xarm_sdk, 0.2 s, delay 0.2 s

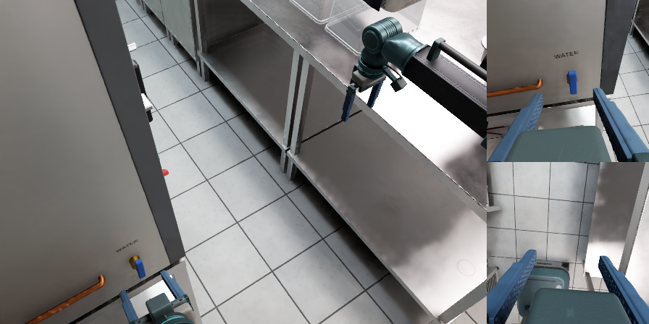R 793 -170 1037, 0 0 -100, 0 -100 0, 80. L 619 509 1138, 82 2 -58, -4 -100 -9, 64. Camera 317 502 1857, 49 -32 -81, -54 -84 0
right.set_servo_cartesian([793.5, -169.9, 1036.9, 180.0, 0.1, 0.0])
right.set_gripper_position(850)
left.set_servo_cartesian([619.2, 509.1, 1138.1, -171.2, -54.4, -9.4])
left.set_gripper_position(680)

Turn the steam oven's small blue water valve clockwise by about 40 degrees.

right.set_servo_cartesian([793.9, -170.0, 998.9, 180.0, 0.1, 0.0])
left.set_servo_cartesian([619.6, 509.1, 1103.8, -170.8, -55.4, -9.7])
